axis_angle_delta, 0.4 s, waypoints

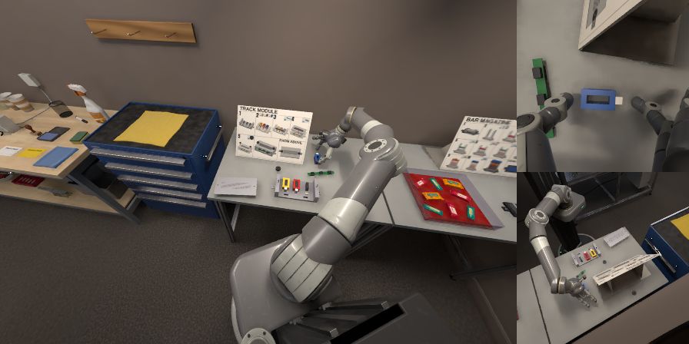R 581 -464 52, 14 31 -94, 91 -42 0, 92, tips 0 -59 176, 30 123 158, 0 56 178, -30 123 158. Base. Camera 11 131 788, 59 -21 -78, -34 -94 0

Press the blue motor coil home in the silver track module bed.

position: 0.0 -0.1 -2.1; thumb: 0.0 -0.1 0.0; index: 0.0 0.2 -0.2; middle: 0.0 0.1 0.0; ring: 0.0 0.2 -0.2
base: 0.0 0.0 0.0
